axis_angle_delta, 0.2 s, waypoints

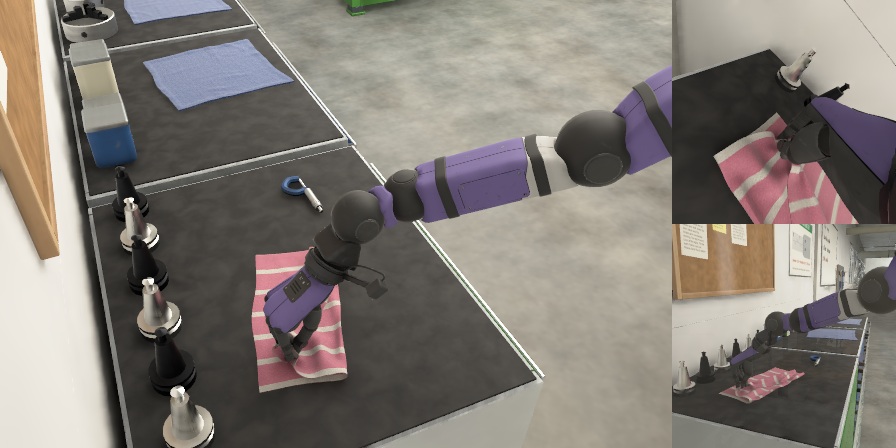R 645 -219 984, 0 0 -100, 99 10 0, 0, tips 14 52 120, 18 63 123, 5 41 120, -13 49 119, -28 51 106. Base. Camera 809 362 1738, -28 -71 -64, -92 38 -1

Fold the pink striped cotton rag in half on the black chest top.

position: -0.1 0.1 0.3; thumb: 0.9 3.7 -3.0; index: 0.2 -2.6 -0.9; middle: 0.1 -0.7 -0.5; ring: 0.0 0.0 0.0; little: 0.0 0.0 0.0
